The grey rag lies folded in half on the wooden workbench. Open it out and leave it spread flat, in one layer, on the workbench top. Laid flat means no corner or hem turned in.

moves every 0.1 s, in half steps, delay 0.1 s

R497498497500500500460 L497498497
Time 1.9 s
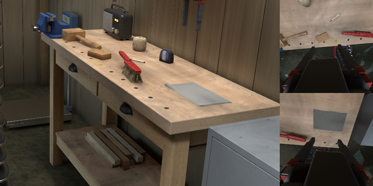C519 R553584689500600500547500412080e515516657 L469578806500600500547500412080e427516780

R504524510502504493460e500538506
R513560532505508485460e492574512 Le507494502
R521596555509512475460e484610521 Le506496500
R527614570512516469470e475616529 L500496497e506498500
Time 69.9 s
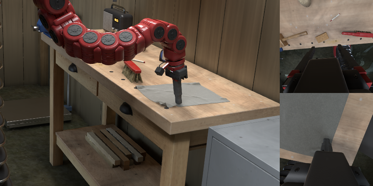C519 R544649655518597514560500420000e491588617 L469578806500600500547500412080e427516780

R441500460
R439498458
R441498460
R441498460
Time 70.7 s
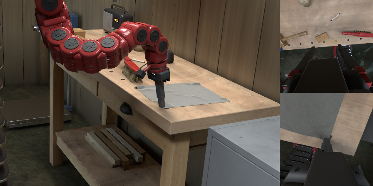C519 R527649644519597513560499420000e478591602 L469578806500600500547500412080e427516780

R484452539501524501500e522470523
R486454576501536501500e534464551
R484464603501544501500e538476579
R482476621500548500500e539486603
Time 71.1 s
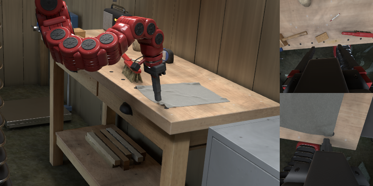C519 R524643647520597512552500415000e479587603 L469578806500600500547500412080e427516780

R481486627501550499500e537488616
R481496630500550497500e528494627
R481504630502550496500e519502635
R481512630502550496500e509512642
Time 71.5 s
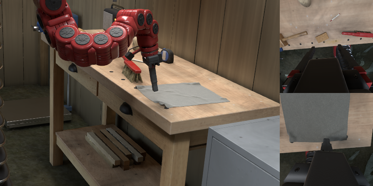C519 R522641666522597507529500404000e485585619 L469578806500600500547500412080e427516780

R481522624502548493500
R481532594502536496500
R481540559
R483536529500510497500
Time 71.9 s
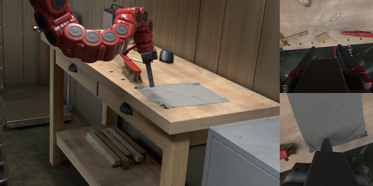C519 R520644685525597501504500400000e486587639 L469578806500600500547500412080e427516780

R484526515
R474514519
R458506528e487502521
R448502538e485498528
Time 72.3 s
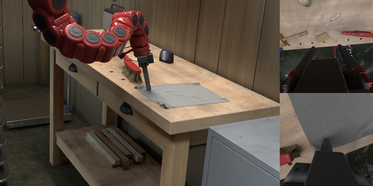C519 R517649689526597500500500400000e483591644 L469578806500600500547500412080e427516780

R440500542e486492532
R439498543e486490535
R440496542e485494536
R449488534e487494534
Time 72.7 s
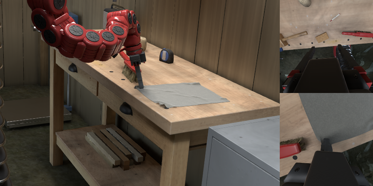C519 R509650696526596500500500400000e481590648 L469578806500600500547500412080e427516780

R465476524501498501500
R484458509504492502500
R504440496506484503500e523462478
R536428474508474500500e537450446
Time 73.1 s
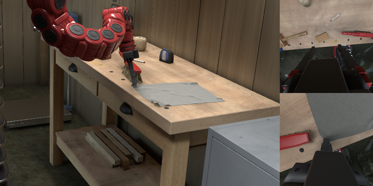C519 R503647701526597501501501400000e480589652 L469578806500600500547500412080e427516780

R568422456510466496540e545452428
R595428441507460490540e541458412
R608438435503460486540e534478422
R587460446500470489540e523488443
